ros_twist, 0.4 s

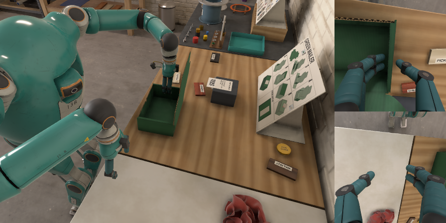R 414 -255 143, -1 14 -99, -3 99 14, 69, tips 0 -44 146, 12 42 147, -12 42 147. L 474 222 63, 0 0 -100, 2 100 0, 24, tips 0 21 145, 12 -19 147, -12 -20 147. Base. Camera 631 -620 742, -14 71 -70, 98 20 1

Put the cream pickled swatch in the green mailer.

right_twist: {linear: {x: 0.000, y: 0.000, z: 0.000}, angular: {x: 0.00, y: 0.00, z: 0.00}}
right_gripper: {position: 0.070}
right_thumb: {thumb_x: 0.000, thumb_y: 0.000, thumb_z: 0.000}
right_index: {index_x: 0.000, index_y: 0.000, index_z: 0.000}
right_middle: {middle_x: 0.000, middle_y: 0.000, middle_z: 0.000}
left_twist: {linear: {x: 0.001, y: 0.005, z: 0.046}, angular: {x: 0.00, y: 0.00, z: 0.00}}
left_gripper: {position: 0.033}
left_thumb: {thumb_x: 0.000, thumb_y: 0.013, thumb_z: 0.000}
left_index: {index_x: 0.000, index_y: -0.014, index_z: 0.000}
left_middle: {middle_x: 0.000, middle_y: -0.012, middle_z: 0.000}
cmd_vel: {linear: {x: 0.000, y: 0.000}, angular: {z: 0.000}}
